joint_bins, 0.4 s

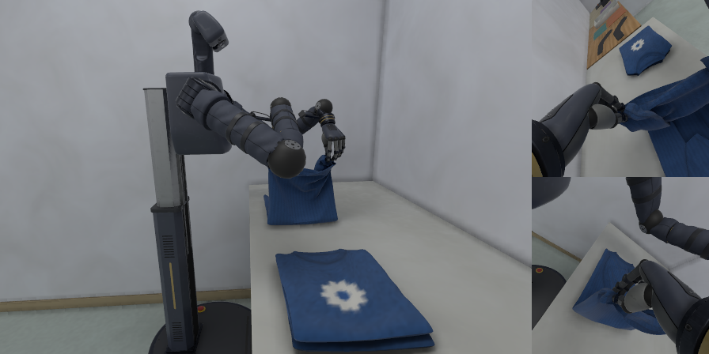R joints 56 34 -62 136 72 -78 4, 307 -3 261, 0 0 -100, 4 100 0, 0, tips 15 35 124, 22 50 126, 5 51 127, -12 47 122, -27 49 109. L joints 53 18 -41 96 69 -89 -25, 519 13 262, 0 0 -100, -17 98 0, 0, tips 16 -43 125, 22 -56 127, 1 -51 126, -13 -47 122, -28 -49 109. Torso joints 802. Base. Camera 245 -1071 447, 2 97 -23, 100 -2 -2

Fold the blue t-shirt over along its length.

124 143 134 139 126 130 135 0 128 128 128 128 128 128 128 128 128 128 128 128 128 128 128 134 113 120 115 126 130 122 0 128 128 128 128 128 128 128 128 128 128 128 128 128 128 128 128 128 128 140
